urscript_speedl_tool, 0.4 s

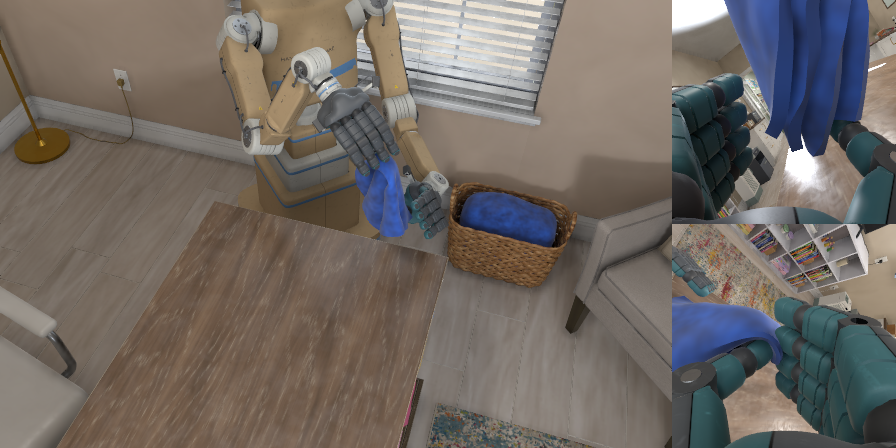R 96 999 1143, 58 53 -62, 1 -76 -65, 0, tips 0 -25 177, 43 2 183, 14 2 183, -14 2 183, -43 1 183. L 189 1239 1151, -38 -33 -86, -82 56 15, 81, tips 0 58 180, 43 -48 183, 14 -48 183, -14 -48 183, -43 -48 183. Camera 2145, 0 73 68, 100 0 0

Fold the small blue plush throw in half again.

speedl(in_tool([0.000, 0.000, 0.000, 0.00, 0.00, 0.00]), a=5) # right
rq_move(255) # right
set_thumb([0.000, 0.000, 0.000]) # right
set_index([0.000, 0.000, 0.000]) # right
set_middle([0.000, 0.000, 0.000]) # right
set_ring([0.000, 0.000, 0.000]) # right
set_little([0.000, 0.000, 0.000]) # right
speedl(in_tool([0.000, 0.000, 0.000, 0.00, 0.00, 0.00]), a=5) # left
rq_move(146) # left
set_thumb([0.000, -0.012, 0.000]) # left
set_index([0.000, 0.014, 0.000]) # left
set_middle([0.000, 0.014, 0.000]) # left
set_ring([0.000, 0.014, 0.000]) # left
set_little([0.000, 0.014, 0.000]) # left
